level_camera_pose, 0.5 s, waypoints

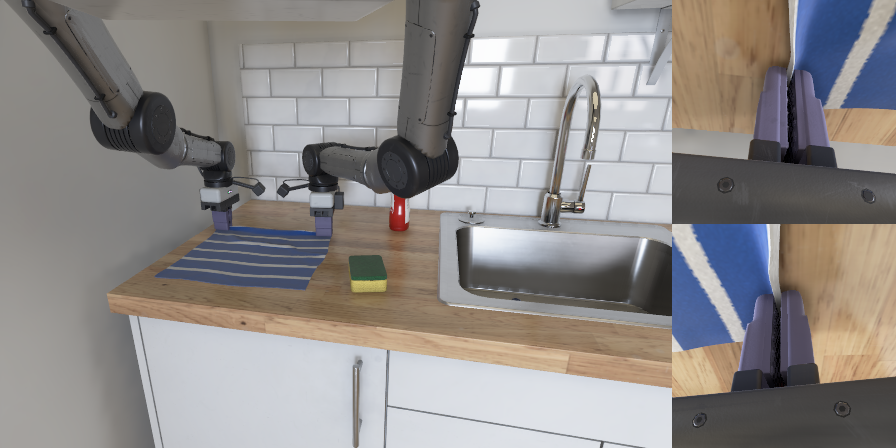R -33 355 959, 0 100 0, 9 0 100, 3. L -290 355 1011, 0 100 0, -28 0 -96, 3. Base. Camera 1279, 0 33 94, 100 1 0
R492589490500600500509500600003 L428589503500600500472500404003 B500500500

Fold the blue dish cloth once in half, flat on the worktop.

R490574478502599515511485598000 L425574491502599514474515404000
